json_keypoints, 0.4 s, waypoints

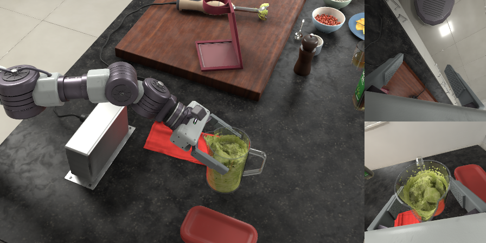R 697 -728 153, 66 -58 -47, -66 -75 0, 97. L 446 -14 242, 0 0 -100, 0 100 0, 104. Camera 325 -1323 1025, 26 62 -74, 93 -36 2
{"right": {"points": [617.9, -657.6, 210.3, 735.7, -683.8, 153.4, 658.6, -771.3, 153.6]}, "left": {"points": [446.7, -14.6, 362.3, 446.5, 47.7, 242.5, 446.5, -76.3, 242.2]}}

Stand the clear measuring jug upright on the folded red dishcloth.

{"right": {"points": [605.8, -512.3, 213.4, 712.8, -557.8, 157.3, 643.0, -622.3, 157.1]}, "left": {"points": [446.2, -13.9, 362.4, 446.1, 48.2, 242.4, 446.2, -75.8, 242.4]}}
